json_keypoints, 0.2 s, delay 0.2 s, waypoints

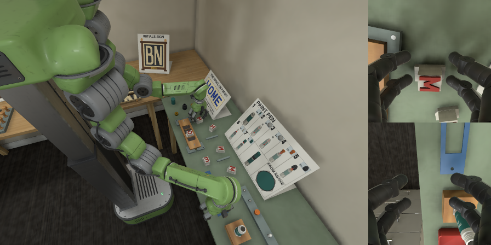R 348 -469 114, 0 0 -100, 100 -1 0, 55, tips 18 -36 147, 18 35 147, -18 35 146, -18 -35 147. L 509 93 28, 0 0 -100, 99 16 0, 48, tips 18 32 146, 18 -32 147, -18 -32 147, -18 32 147. Base. Camera 177 -598 920, 20 59 -78, 94 -34 -1
{"right": {"points": [348.0, -469.0, 233.9, 310.1, -468.3, 114.0, 385.3, -469.2, 113.9], "thumb": [18.4, -35.8, 146.8], "index": [18.4, 35.3, 146.7], "middle": [-18.4, 35.1, 146.5], "ring": [-18.4, -35.0, 146.5]}, "left": {"points": [508.7, 92.5, 148.5, 541.9, 98.2, 28.4, 475.2, 87.2, 28.5], "thumb": [18.4, 31.6, 146.5], "index": [18.4, -31.9, 146.7], "middle": [-18.4, -31.9, 146.7], "ring": [-18.4, 32.0, 146.6]}, "base": [0.0, 0.0, 0.000]}

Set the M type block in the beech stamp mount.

{"right": {"points": [347.8, -468.2, 233.6, 310.3, -468.3, 113.5, 385.9, -468.6, 113.7], "thumb": [18.4, -36.5, 146.8], "index": [18.4, 35.6, 146.8], "middle": [-18.4, 34.9, 146.6], "ring": [-18.4, -33.9, 146.2]}, "left": {"points": [508.9, 92.3, 148.5, 535.5, 96.7, 28.4, 481.8, 88.7, 28.5], "thumb": [18.4, 26.2, 146.5], "index": [18.4, -26.4, 146.7], "middle": [-18.4, -26.4, 146.7], "ring": [-18.4, 26.5, 146.7]}, "base": [0.3, 0.2, 0.000]}
